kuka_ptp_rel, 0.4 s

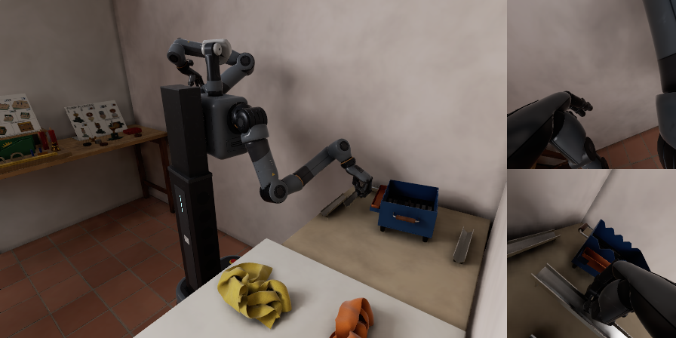R joints -2 20 8 110 -14 -96 67, 448 -490 836, 1 0 -100, 25 -97 0, 0, tips 17 40 122, 24 54 124, 6 53 124, -13 41 59. L joints 124 7 53 136 -119 -115 -105, 143 355 1238, 0 1 -100, -92 -38 0, 96, tips 17 13 122, 29 -106 123, 6 -107 125, -18 -107 121. Torso joints 637. Base. Camera -605 -1108 1424, 56 74 -37, 79 -62 -4

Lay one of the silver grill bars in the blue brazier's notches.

R: PTP_REL {A1 0.56, A2 2.15, A3 2.07, A4 2.82, A5 3.73, A6 -0.82, A7 -5.63}
R: SET_ring({ring_x -0.1, ring_y 1.0, ring_z -1.5})
L: PTP_REL {A1 0.07, A2 0.06, A3 -0.01, A4 0.01, A5 -0.05, A6 0.04, A7 -0.09}
